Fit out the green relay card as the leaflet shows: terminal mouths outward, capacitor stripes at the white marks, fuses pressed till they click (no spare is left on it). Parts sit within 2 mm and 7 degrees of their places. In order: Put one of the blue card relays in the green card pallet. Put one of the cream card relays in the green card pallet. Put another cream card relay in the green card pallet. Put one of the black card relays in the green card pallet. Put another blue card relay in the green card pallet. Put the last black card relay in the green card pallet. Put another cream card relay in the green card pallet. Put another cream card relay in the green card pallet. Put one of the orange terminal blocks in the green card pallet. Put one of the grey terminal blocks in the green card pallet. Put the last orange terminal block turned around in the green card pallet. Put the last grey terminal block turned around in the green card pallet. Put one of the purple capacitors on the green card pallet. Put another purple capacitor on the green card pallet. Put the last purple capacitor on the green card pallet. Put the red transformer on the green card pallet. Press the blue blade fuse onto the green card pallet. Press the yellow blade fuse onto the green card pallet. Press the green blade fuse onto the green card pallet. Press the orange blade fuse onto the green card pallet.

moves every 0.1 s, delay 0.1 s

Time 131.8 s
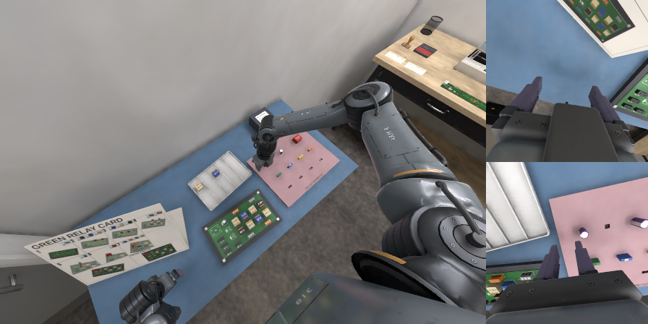C564 R526704346500600500577500564032e581587332 L434698220500600500567500574094e485647146

R506512509
R502508502
R500502501
hold
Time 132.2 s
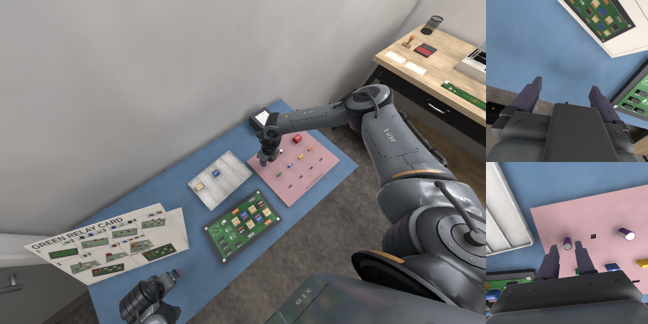C564 R529708350500600500577500564032e581589332 L434698219500600500567500574094e485647146

hold
hold
hold
hold
R500504500
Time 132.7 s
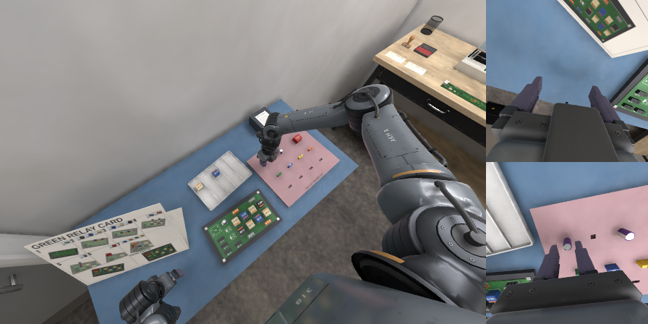C564 R529708350500600501577500564032e581589332 L434698219500600500567500574094e485647146

R500508500
R500511499499500500500
R500512499
R500511500
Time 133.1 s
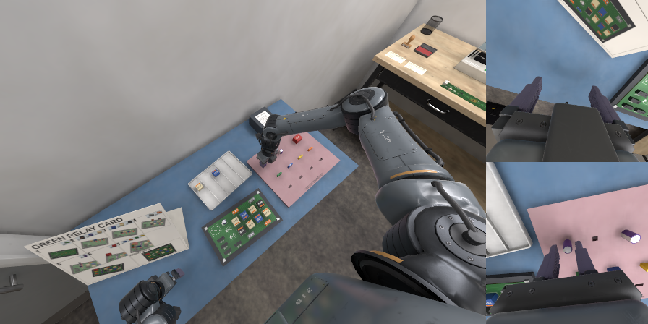C564 R529712350500600500577500564032e579591331 L434698219500600500567500574094e485647146

R501509500500501500500
R501505500
hold
hold
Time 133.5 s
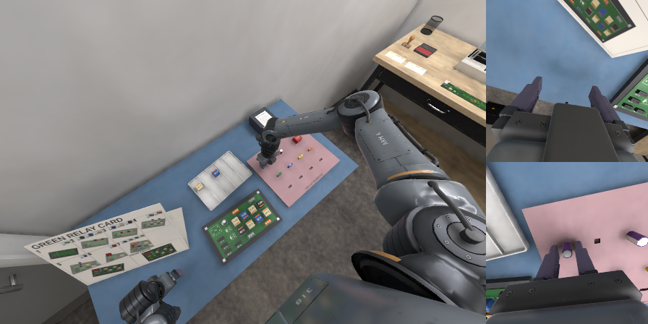C564 R529714350500600500577500564032e578593331 L434698219500600500567500574094e485647146

R499500500500500500476
hold
R500500500
hold
hold
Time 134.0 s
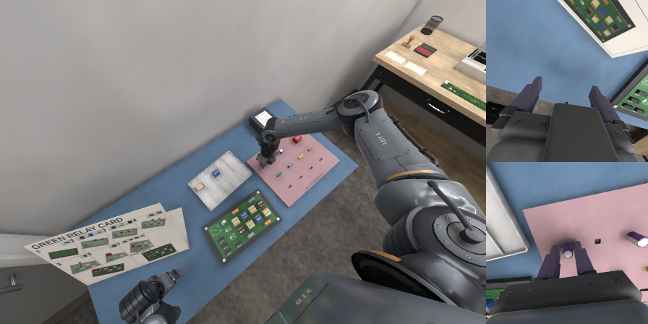C564 R529715350500600500577500564018e578593331 L434698219500600500567500574094e485647146

hold
hold
hold
R500494500
R500486500
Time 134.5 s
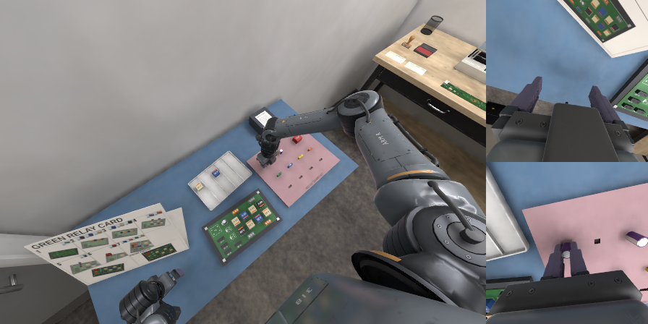C564 R529714350500600500577500564016e579592331 L434698219500600500567500574094e485647146

R498475498
R496467493
R487471477
R478481459500501499500
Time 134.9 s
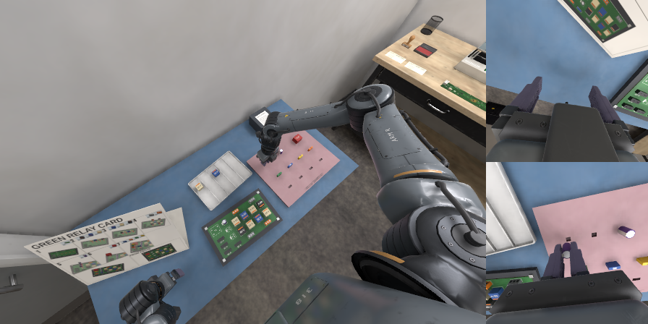C564 R527702348500600500577500564016e583586332 L434698220500600500567500574094e485647146

R472492448500502499500e485502502
R469498446e476506502
R470500446499501500500e472509501
R470500445499502500500e468512499
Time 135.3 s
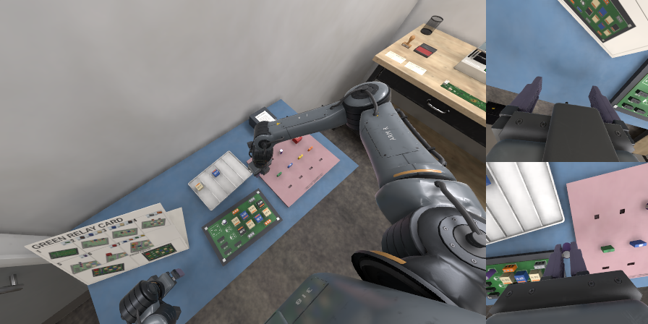C564 R515699325501600500578499562016e574589332 L434698220500600500567500574094e485647146

R470500445e464514497
R469500445500501500500e460515495
R470500445500502500500e457515492
R470500446
